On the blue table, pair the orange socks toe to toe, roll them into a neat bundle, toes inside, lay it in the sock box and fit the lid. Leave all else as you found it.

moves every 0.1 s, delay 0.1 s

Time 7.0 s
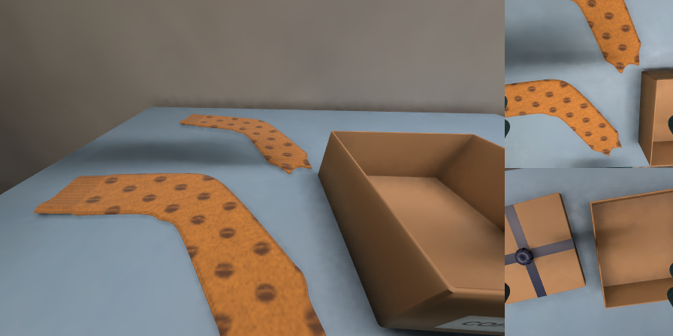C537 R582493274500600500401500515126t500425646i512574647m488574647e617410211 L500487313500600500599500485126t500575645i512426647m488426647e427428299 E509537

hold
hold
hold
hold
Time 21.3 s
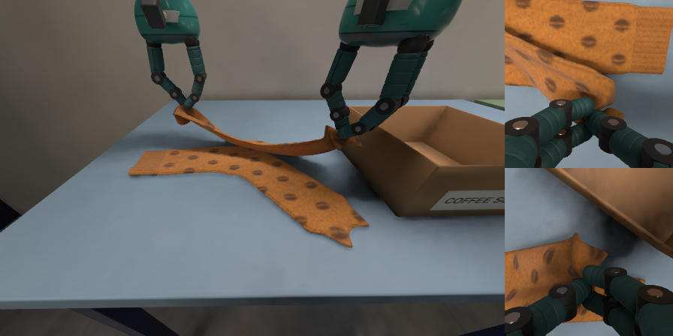C537 R534526303500600500562500422000t500493646i512503647m488501646e604472277 L470526334500600500401500489000t500506646i512496647m488497647e415433298 E509537

R488517475499500501500 L486518476499500500500
R489518476 L487518477
R490520477 L488520478
R491521479 L489521479e493504498
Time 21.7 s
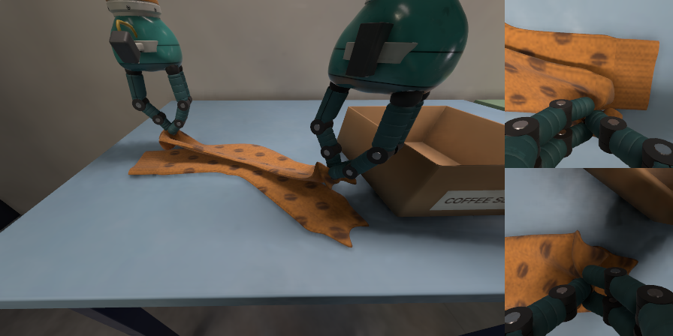C537 R530534292500600500562500421000t500493646i512503647m488501646e603478276 L464534324500600500401500489000t500506646i512496647m488497647e409434296 E509537

R492521481 L490522481e497504500
R495518487 L493519488e502503502
R498515493t500531479i500474484m500478486 L496514493t500469479i500525485m500525485e509496503
R499508497t500521487i500485490m500488492 L499507498t500480487i500515491m500514491e510492502
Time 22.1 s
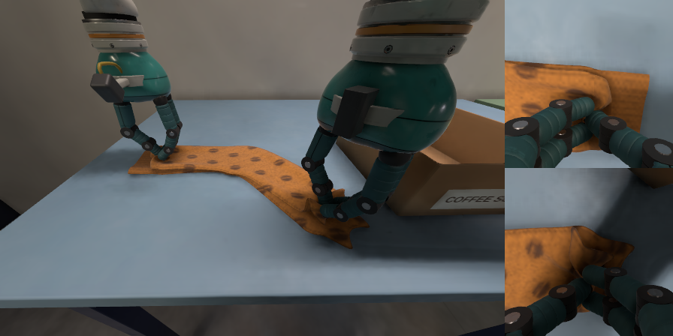C537 R527543285500600500562500421000t500493646i512503647m488501646e601484276 L461543317500600500401500489000t500506646i512496647m488497647e408435296 E509537

Rt500499496i500506497m500508498 L500503499t500502496i500494497m500494497
Rt500483499i500520499m500521500 Lt500519499i500480499m500480499
Rt500479501i500522500m500525501 Lt500522500i500478500m500478500
Rt500480502i500519501m500522501 Lt500520502i500481501m500479501
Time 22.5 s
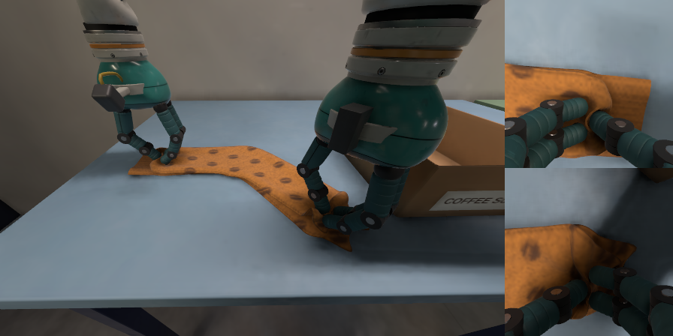C537 R527545284500600499562500421010t500486644i512513646m488512645e601486276 L460544316500600500401500489010t500514644i512487645m488487645e410434297 E509537

Rt500491501i500509501m500510501 Lt500509501i500491501m500491501
Rt500498500 Lt500502500i500498500
Rm500499500 Lt500499500
Rt500504499i500497499m500497499 Li500501500m500501500
Rt500508498i500493498m500494498
Rt500510498i500491498m500493499
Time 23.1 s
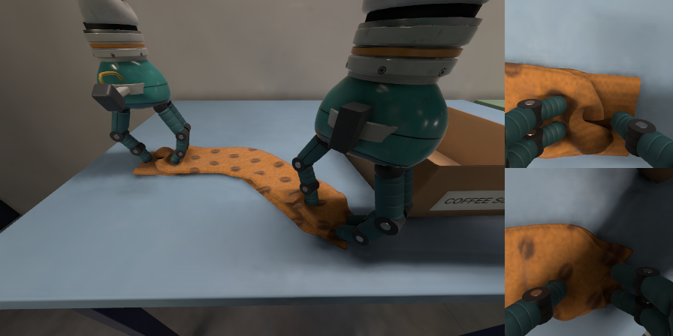C537 R527544284500600500562500421034t500474645i512525646m488525646e601486276 L460544316500600500401500489036t500527645i512474646m488474647e410434297 E509537

Rt500506499i500494499
Rt500502500m500498500
hold
R500497500t500499501i500501501m500501501 L500497500
R500485500t500498501 L500484500
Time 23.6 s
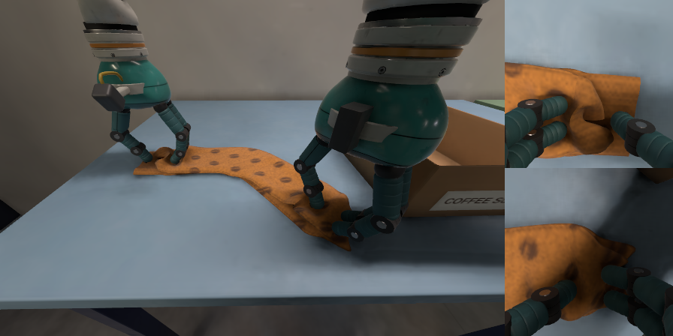C537 R527544284500600500562500421020t500481644i512518645m488520645e601486276 L460544316500600500401500489035t500527645i512475646m488474647e410434297 E509537

R501469500500498500500 L504470500500502500500t500501500i500499500m500499500
R504454500500488500500t500495501i500504501m500503501 L519463499500514500500
R510446500500479500500 L536465497500526500500
R523448502500478500500t500487501i500514501m500512501 L549475495500528501500t500501500i500499500
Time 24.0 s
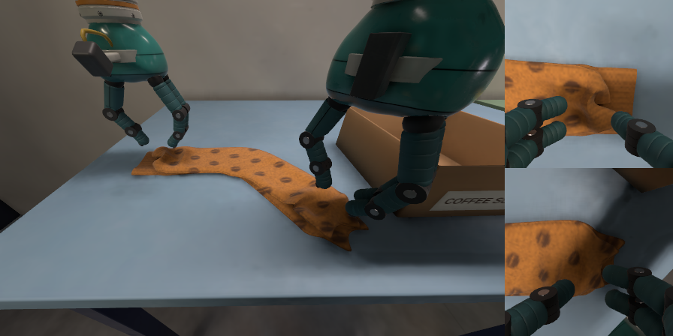C537 R527532285500600500568500426024t500479645i512520646m488521646e602479277 L464533316500600500400500498036t500527645i512474646m488474647e409429294 E509537

R536454504500481500500t500496500i500505500m500504500 L557485493500524500500t500501500i500499500m500499500e545492513
R547464504500483500500t500490500i500511500m500510500 L560490492500522500500i500499500e549496513
R553472503500483499500t500497500i500503500m500503500 L560490492500521500500t500501500i500498500m500499500
R556480504499483499500t500489500i500510500m500511500 L559494486500521500500t500501500m500499500
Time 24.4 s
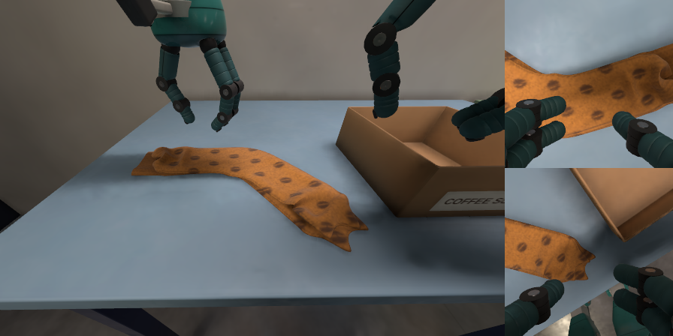C537 R542512286499600500586501450041t500471645i512529647m488528647e614465269 L487525314500600500407500536038t500528645i512473646m488473647e427425299 E509537

R558485505499483500500t500497500i500503500m500503500e536482451 L557496479500521499500t500501500m500499500
R559491505500483500500t500490500i500510500m500510500 L549501468500521499500t500501500m500499500
R560493505500483500500t500497500i500503500m500503500 L543505458500520500500t500501500i500499500m500499500
R558494504500485499500t500489500i500511500m500511500 L538507455500518500500m500499500
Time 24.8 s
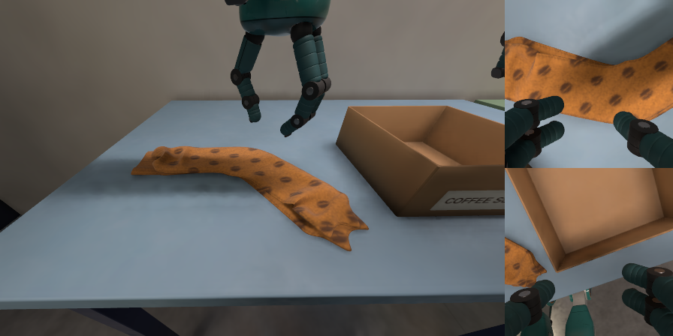C537 R567505288499600500596501473056t500463645i512536647m488536647e630458248 L511523304500600500423500563040t500529645i512472646m488472647e447427301 E509537

R556494504500487499500t500484500i500517500m500517500 L535507457500515499500
R544496503t500482500i500518500m500518500 L527506465500508499500
R530497502m500513499 L519505475
R516498501 L510502488
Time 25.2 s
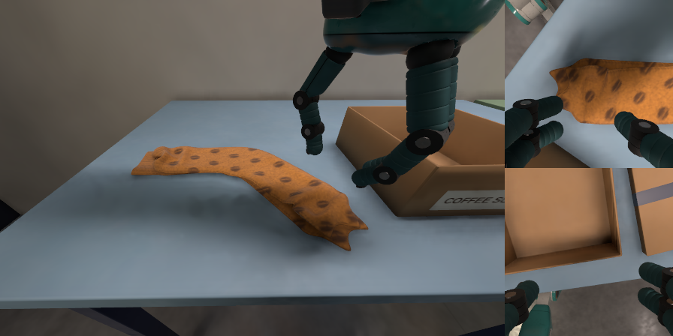C537 R590502289499600499600501490088t500447646i512552647m488552648e636452231 L526526286500600500438500578041t500530645i512471646m488471647e464428299 E509537

hold
R500500500500499500500 L500500500
hold
hold
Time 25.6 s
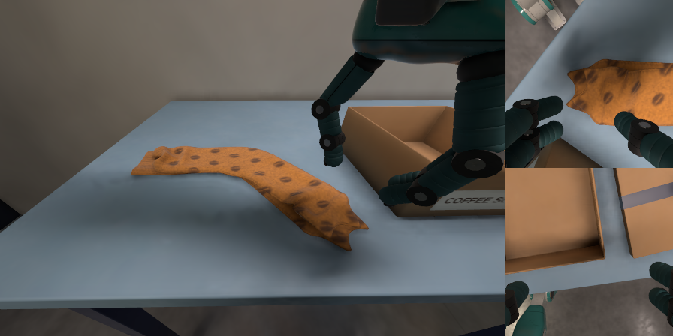C537 R594502289500600499600500491099t500441646i512557647m488558647e637451228 L529527283500600500438500578042t500530645i512471646m488471647e468428298 E509537

L500507501500501501500
L501515502501502501500
L501523502503502502500
L501527501503501502500
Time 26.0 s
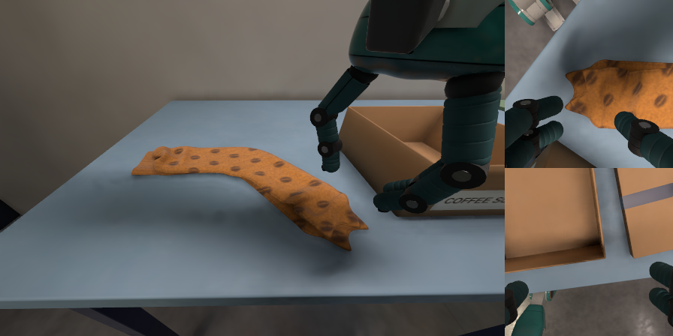C537 R594502289500600499600500491100t500441646i512557647m488558647e637451228 L529530283499600501439499579042t500530645i512471646m488471647e469430298 E509537

L501528501502501501500
L500527501
L500521500
L500514500t500496500i500504500m500504500
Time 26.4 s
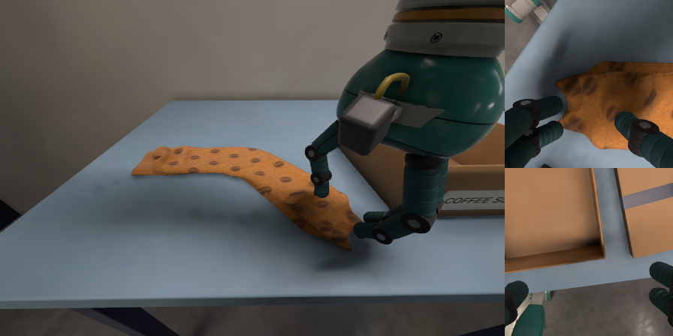C537 R594502289500600499600500491100t500441646i512557647m488558647e637451228 L529542284497600504440495580042t500530645i512471646m488471647e475437298 E509537

L499506502t500495500i500505500m500505500
L498502503
L497502504500500501500t500495500i500505500m500504500
L496501505t500495500i500505500m500504500
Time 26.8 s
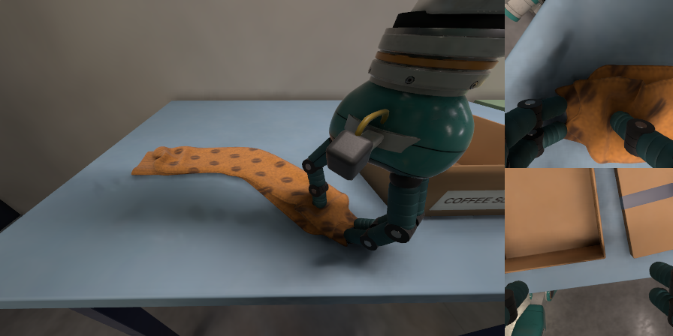C537 R594502289500600500600500491100t500441646i512557647m488558647e637451228 L529545284498600504440495580034t500526645i512475646m488475646e476439299 E509537

L496501505m500504500
L496501504t500496500i500505500m500504500e498497500
L496501504t500496500i500505500m500504500
L496501504t500496500
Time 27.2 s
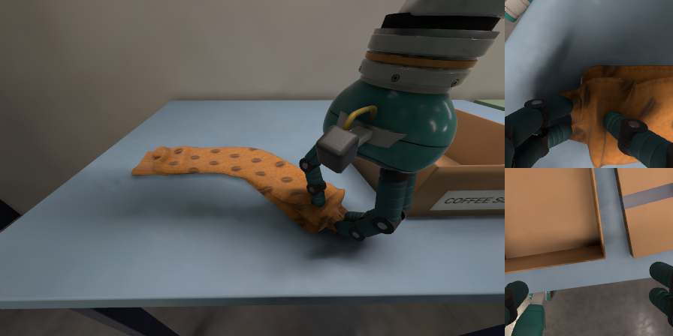C537 R594502289500600499600500491100t500441646i512557647m488558647e637451228 L528545286497600504440495580023t500520645i512480646m488479646e475439299 E509537

L497501503t500497501i500505500m500504501
L498499502499500500500t500497501i500505500
L495490505495500497500t500497501i500505500m500504501
L491481509491500493500t500496500i500505500m500505500
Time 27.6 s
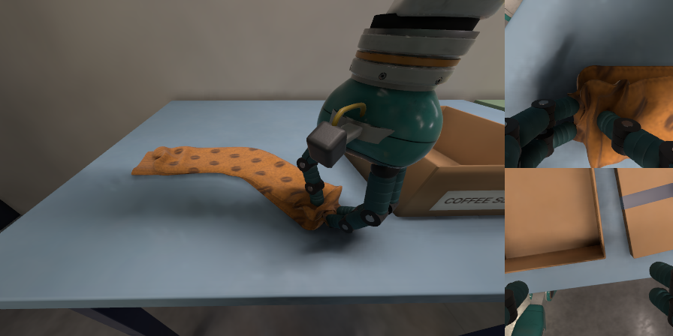C537 R594502289500600499600500491100t500441646i512557647m488558647e637451228 L527545287497600504440495580014t500515645i512485647m488483647e473438299 E509537

L487479514488500490500t500495500i500505500m500506500
L484483517485500489500t500495500i500505500m500506500
L482488519483500488500t500495500i500505500m500506500
L481492521482500487500t500495500i500506500m500506500
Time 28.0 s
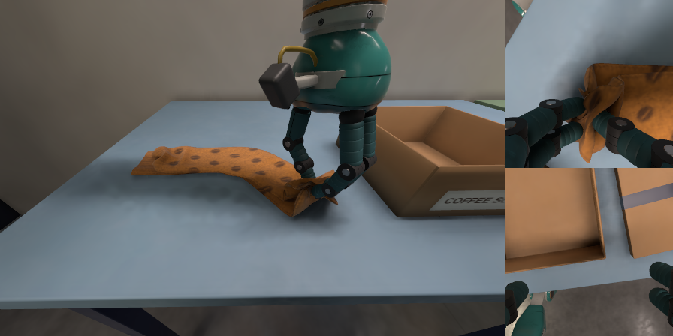C537 R594502289500600500600500491100t500441646i512557647m488558647e637451228 L522537292510599486441517579004t500510646i512490647m488489647e453440305 E509537

L481498521483500487500t500494499i500507499m500506499
L483504519485500488500t500493499i500508499m500507499
L485509517486500489500t500498499i500509498m500507499
L486513515487501490500t500497499i500505498m500505499
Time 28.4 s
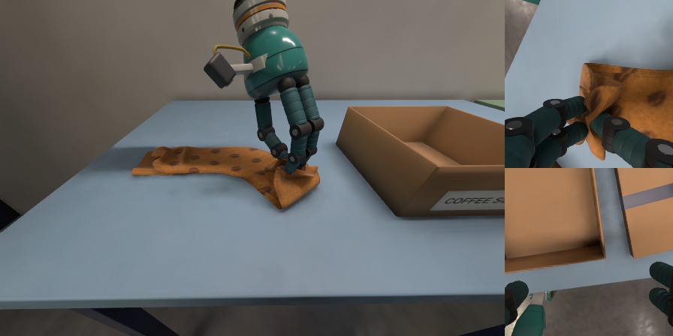C537 R594502289500600500600500491100t500441646i512557647m488558647e637451228 L515536300528588463447547571000t500509647i512491649m488493648e431454308 E509537

L486516515487501491500t500484492i500515493m500512494
L487515514489500491500t500478489i500518491m500515492
L492507508493500494500t500486493i500511494m500508495
L497500503t500502497i500497497m500495498
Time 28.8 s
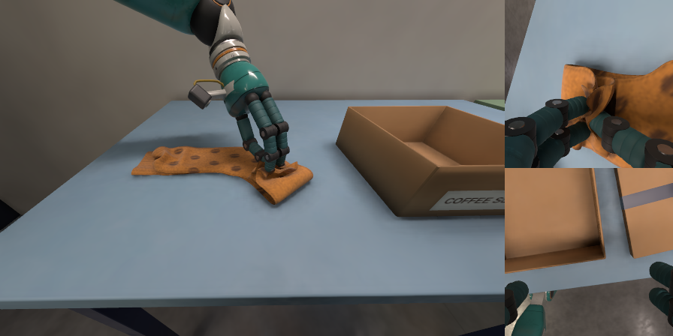C537 R594502289500600499600500491100t500441646i512557647m488558647e637451228 L509541307540575447455566560000t500508646i512492649m488495648e424469307 E509537

L500497500t500513499i500488498m500486499
L500497500t500515500i500487499m500485500
L497497505t500514501i500488500
L493498509t500505500i500495500m500494500
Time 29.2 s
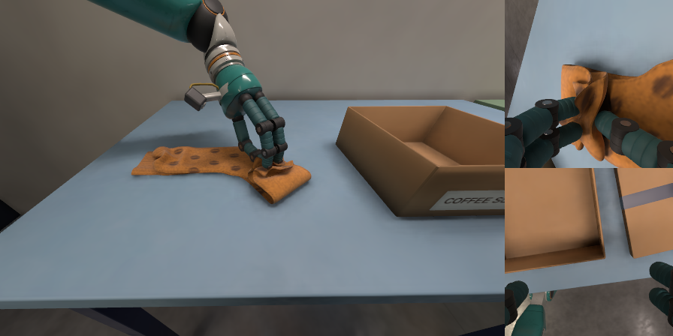C537 R594502289500600500600500491100t500441646i512557647m488558647e637451228 L508541307541573445457568559016t500517645i512484646m488485646e423470307 E509537

L491499511m500499500
L491498512501500501500t500501500i500499500m500498500
L489496515505500504500t500501500m500499500
L487491517510500508500t500504500i500496500m500496500
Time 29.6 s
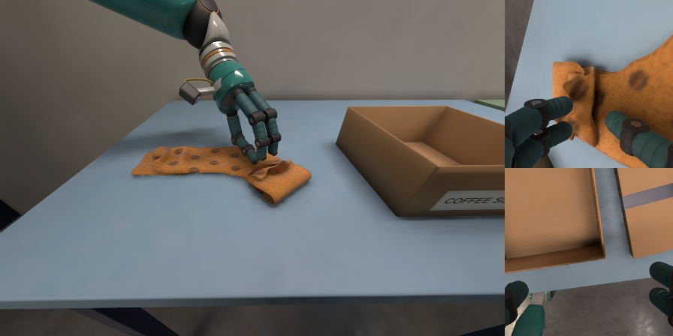C537 R594502289500600499600500491100t500441646i512557647m488558647e637451228 L505540312540573445456568559027t500522645i512479647m488479647e422469306 E509537

R500500500 L492478510515500511500
L502466499519500514500t500504500i500496500m500496500
L515473482520500515500t500504500i500496500m500496500
L527487469519500515500t500504500i500496500m500496500
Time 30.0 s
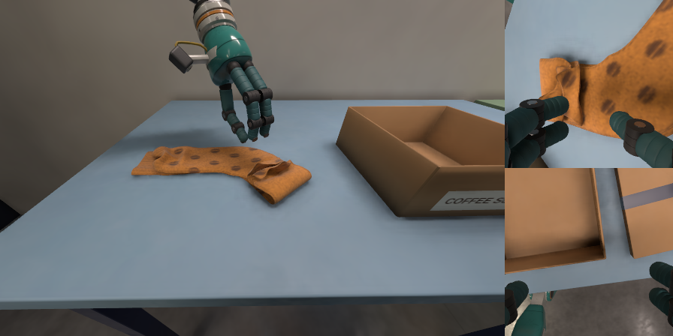C537 R594502289500600499600500491100t500441646i512557647m488558647e637451228 L502531316528588463447547571034t500526645i512475647m488475647e422454306 E509537

L531497464519500515500t500504500i500495500m500495500
L530499466518500514500t500503500
L524499473515500511500t500503500i500496500m500496500
L516500481510499507500e540480491
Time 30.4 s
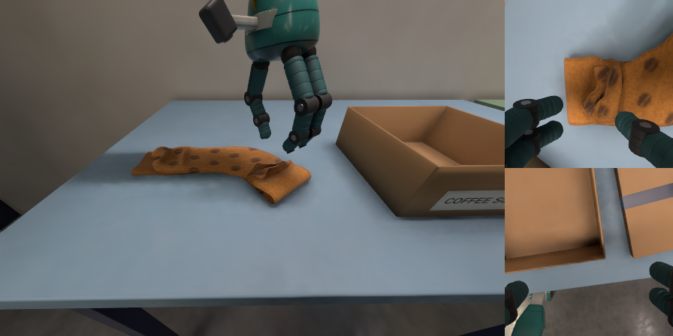C537 R594502289500600499600500491100t500441646i512557647m488558647e637451228 L513528303507599490441512580043t500531645i512470647m488470647e442437305 E509537

L508500490505499504500t500502500e522489494
hold
hold
hold
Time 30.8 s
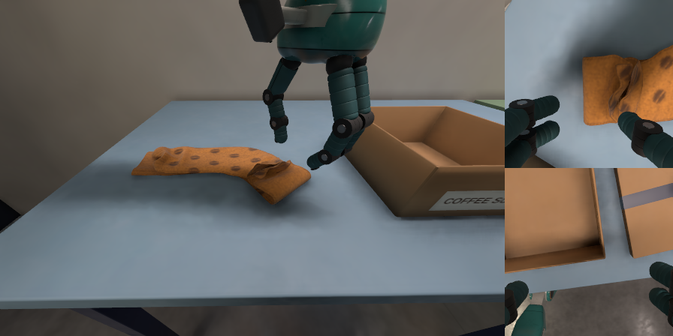C537 R594502289500600500600500491100t500441646i512557647m488558647e637451228 L517528298500600500440500580048t500533645i512468647m488468647e453432303 E509537

L503506497502499501500
L506513494504498503500t500501500i500499500m500499500
L509520491506497505500
L509524491507497505500
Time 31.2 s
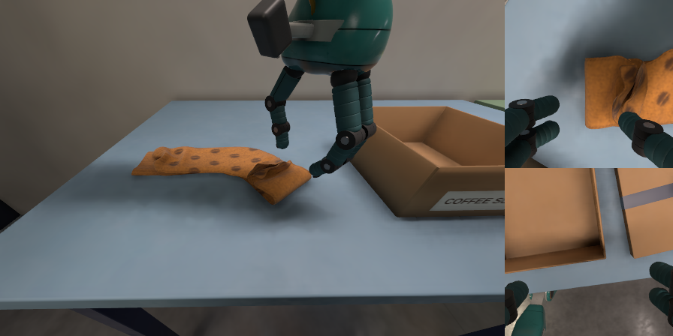C537 R594502289500600499600500491100t500441646i512557647m488558647e637451228 L518531297498600503439496579048t500533645i512468647m488468647e457433302 E509537

L505523495505498504500
L498519502
L490514511
L486509517
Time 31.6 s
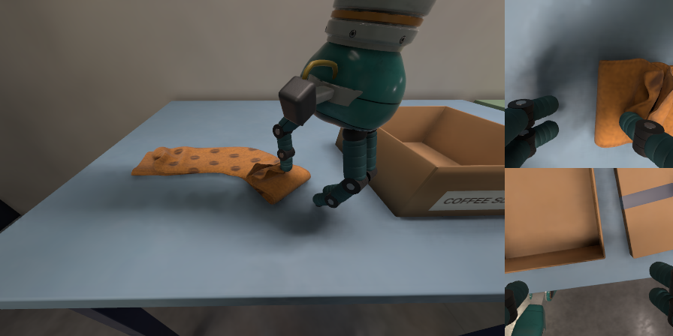C537 R594502289500600499600500491100t500441646i512557647m488558647e637451228 L520541295492599510437487577049t500534645i512467647m488467647e467437301 E509537

L489508514
L494509507t500496500i500504500m500504500
L496506504t500495500i500505500m500505500
L496502504i500505500m500505500
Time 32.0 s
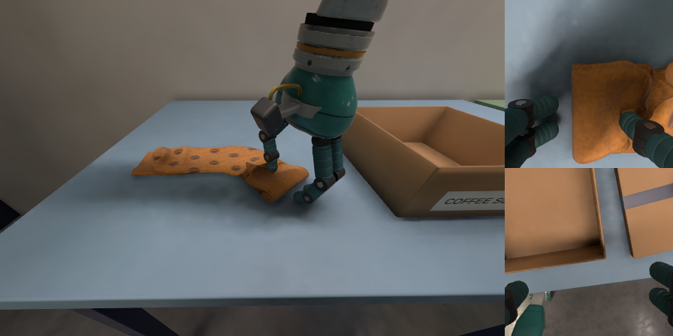C537 R594502289500600499600500491100t500441646i512557647m488558647e637451228 L516545300492599509437488577048t500533645i512468647m488468647e463439303 E509537

L496500504t500495500i500505500m500505500
L496500505t500496500i500505500m500505500
L495500505t500496501i500505500m500505500
L495500505t500496501i500505500m500505500
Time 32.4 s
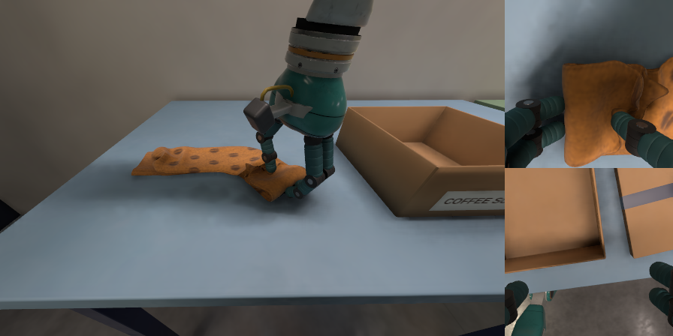C537 R594502289500600499600500491100t500441646i512557647m488558647e637451228 L514545302492599510437487577035t500526645i512474647m488474647e462439304 E509537

L496500504t500496501i500505500m500505500
L497500504t500495500i500505500m500505500
L498501503t500495500i500505500m500505500
L498499503499500499500t500495500i500505500m500505500
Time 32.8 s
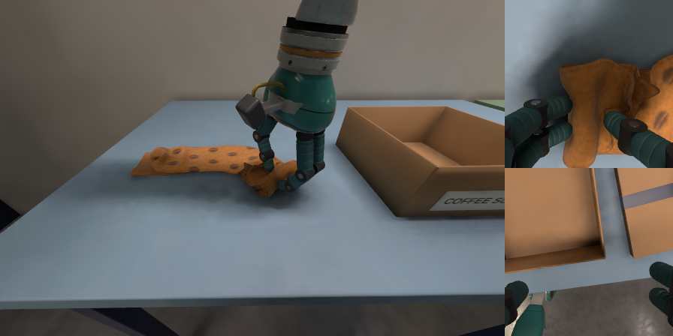C537 R594502289500600499600500491100t500441646i512557647m488558647e637451228 L513544304492599510437487577024t500520645i512479647m488479647e460439304 E509537

L496489505493500493500t500496500i500505500m500505500
L493480509485499488500t500496500i500505500m500506500
L489479513481499485500t500495500i500505500m500506500
L487484515480499483500i500505500m500506500
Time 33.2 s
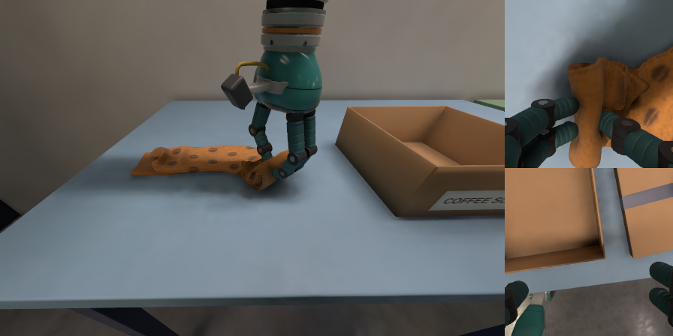C537 R594502289499600500600500491100t500441646i512557647m488558647e637451228 L511540306501600499436502577013t500515645i512485647m488485647e448440306 E509537

L486490517479498482500t500496500i500506500m500506500
L485496518480498482500t500495500i500506500m500506500
L486504517482499484500t500495500i500506499m500507499
L487511516484499486500t500494500i500507499m500508499
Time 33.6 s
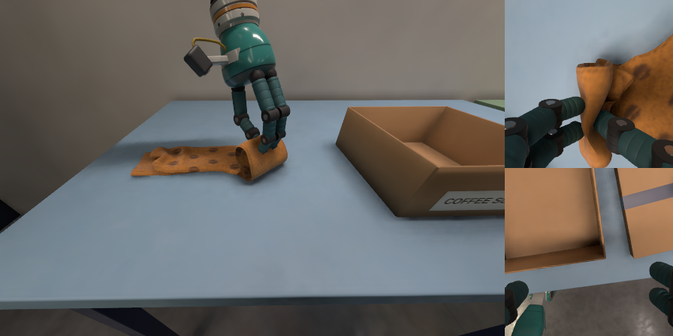C537 R594502289500600500600500491100t500441646i512557647m488558647e637451228 L506535312526591469440540569005t500511646i512489647m488490648e426452307 E509537

L489516514486499487500t500499499i500508499m500508499
L489517513487499488500t500501498i500499498m500498498
L493509508492500492500t500510498i500489498m500488497
L498499503t500515497i500482497m500481496
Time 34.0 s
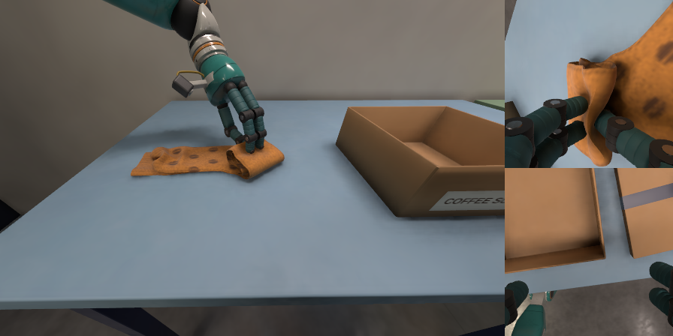C537 R594502289500600500600500491100t500441646i512557647m488558647e637451228 L501540318544575451449566556004t500513647i512491648m488492649e419468306 E509537

L501495500t500515499m500483498
L500496500t500506500i500493500m500492500
L496498504t500500501i500499501m500499501
L493498509
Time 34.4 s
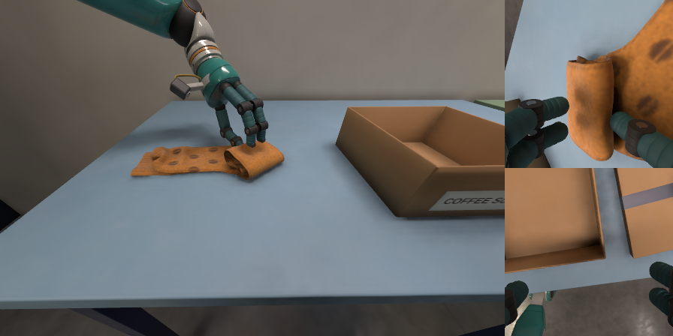C537 R594502289500600500600500491100t500441646i512557647m488558647e637451228 L500539319546573449451568554035t500527645i512475645m488475645e419469306 E509537

L491498510m500502501
L490498511501500501500t500501500i500499500m500500501
L486497514504500505500t500501500i500499500
L485492516509501509500t500504500i500497500m500497500
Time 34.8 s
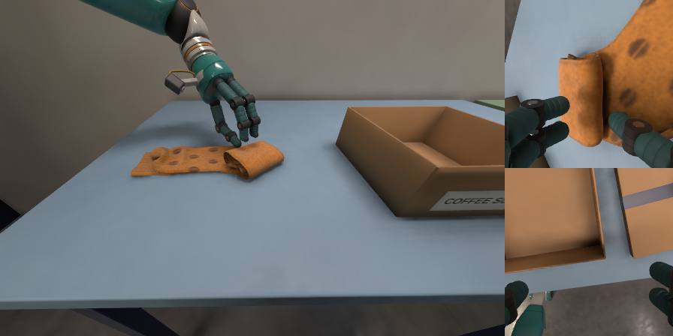C537 R594502289500600499600500491100t500441646i512557647m488558647e637451228 L496538323545574450451568555032t500525645i512476646m488476647e418469305 E509537

L491477510514502512500t500503500i500497500m500497500
L501467500517502515500t500504500i500496500m500496500
L514473484519502516500t500503500i500496500m500496500
L526487470519502516500t500504500i500496500m500496500e523455499
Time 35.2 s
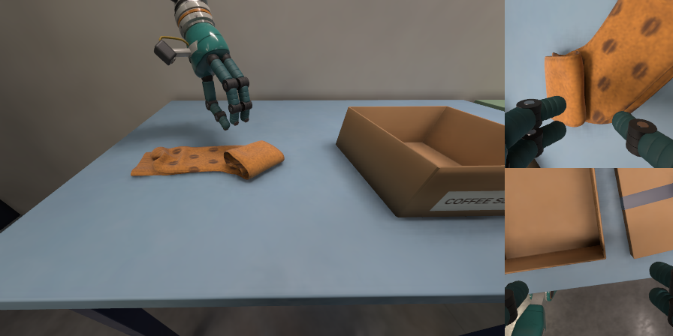C537 R594502289500600499600500491100t500441646i512557647m488558647e637451228 L493530328531588465442547567038t500528645i512473647m488473647e418455305 E509537

L531495465518502516500t500504500i500496500m500496500
L530498466517501515500i500496500m500496500
L523499472514501512500t500503500
L515500480510501508500
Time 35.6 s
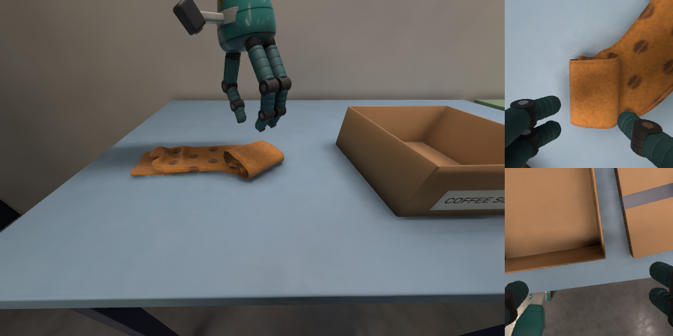C537 R594502289500600499600500491100t500441646i512557647m488558647e637451228 L504526314508599490437512577047t500533645i512469647m488469647e433438305 E509537

L508500490505500504500
Lm500499500
L500500500
hold
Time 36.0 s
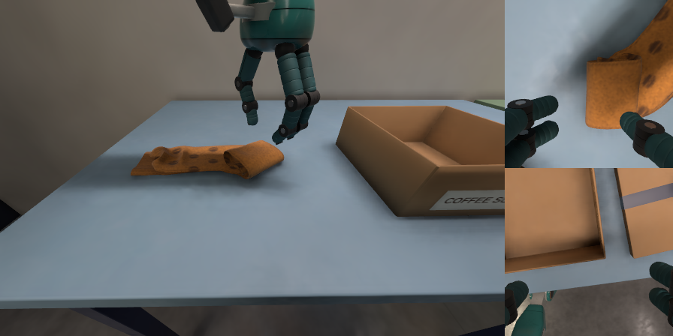C537 R594502289500600499600500491100t500441646i512557647m488558647e637451228 L508527309500600500437500578050t500534645i512467647m488467647e442433304 E509537

L500501500500500500500t500499500i500501500m500501500
L500507502503500502500
L499514504505499505500i500501500
L499520505508498507500t500494499i500504499m500505499
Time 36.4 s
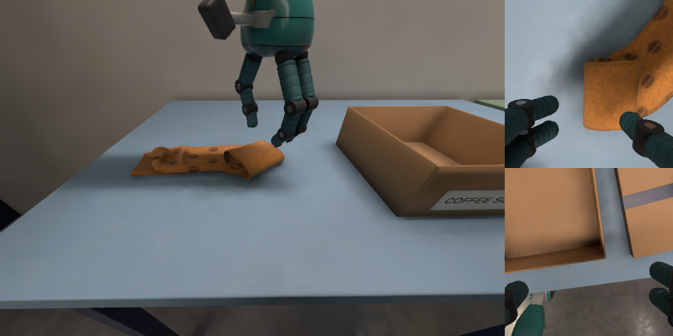C537 R594502289500600499600500491100t500441646i512557647m488558647e637451228 L508529310498600503437497578049t500534645i512468647m488467647e443434304 E509537

L499525505509498507500t500499500i500501500m500501500
L499527504507499505500t500493499i500505499m500506499
L499526502504499503500t500501500i500500501m500499500
L499521501
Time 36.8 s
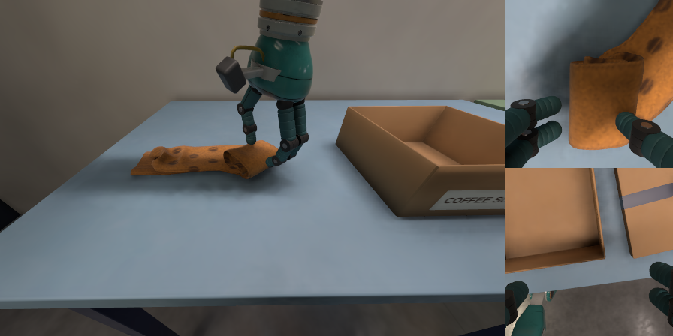C537 R594502289500600499600500491100t500441646i512557647m488558647e637451228 L507539312489599513436483575042t500529645i512471646m488471646e452437305 E509537

L499515500t500497501i500503501m500503501
L498507502i500505500
L497502503i500506499m500505500
L497500504t500495500i500506500m500506500
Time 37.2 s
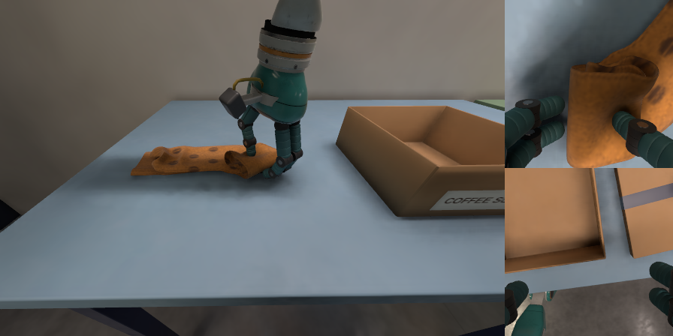C537 R594502289500600500600500491100t500441646i512557647m488558647e637451228 L506544313488598514436482575037t500527645i512473647m488473647e455441305 E509537

L496500504t500495500i500505500m500506500
L496500504t500495500i500505500
L496500504t500496500i500505500m500506500
L496500505t500496501i500505500m500506500
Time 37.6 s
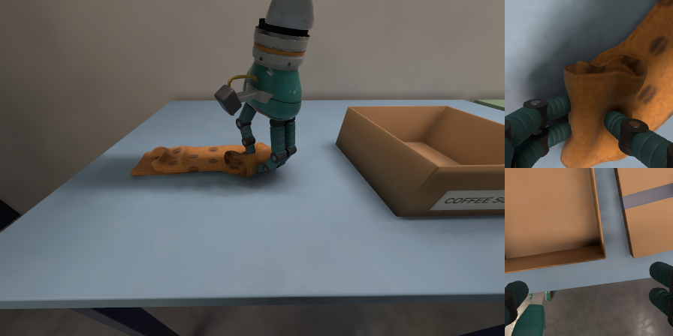C537 R594502289500600499600500491100t500441646i512557647m488558647e637451228 L505544314488598514436482575025t500520645i512479647m488479647e453441306 E509537

L496500505t500496501i500505500m500506500
Lt500496501i500505500m500506500
L498499501498499499500t500495500i500505500m500506500
L494490502492495493500t500495500i500506500m500507500
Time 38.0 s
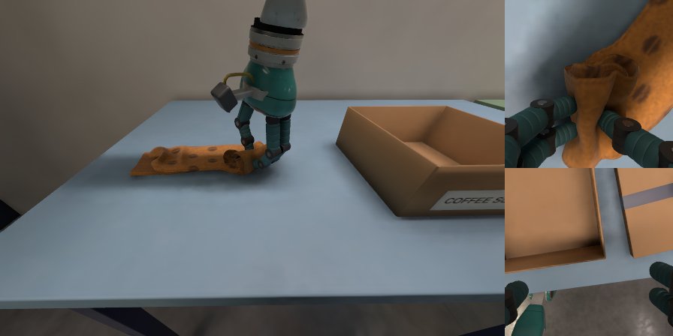C537 R594502289500600499600500491100t500441646i512557647m488558647e637451228 L504544316488598514436482575015t500516646i512483647m488484647e452440306 E509537

L490481505486491485500t500494499i500506499m500507499
L486479507484488482500t500494499i500506499m500508499
L484483507485485482500t500493499i500506499m500508499
L483488506487483483500t500498500i500506500m500508499e449508492
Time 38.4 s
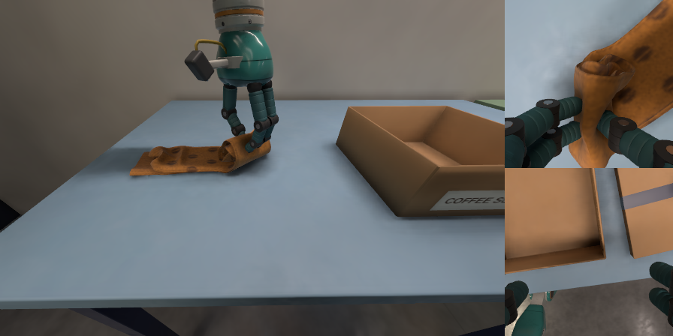C537 R594502289500600500600500491100t500441646i512557647m488558647e637451228 L500536317509599494425510565009t500513646i512487647m488489648e434441306 E509537

L482491506489481483500t500498499i500507499m500506498
L482495506490480483500i500508499m500504498
L482500506491481483500i500509498
L481507506493481482500
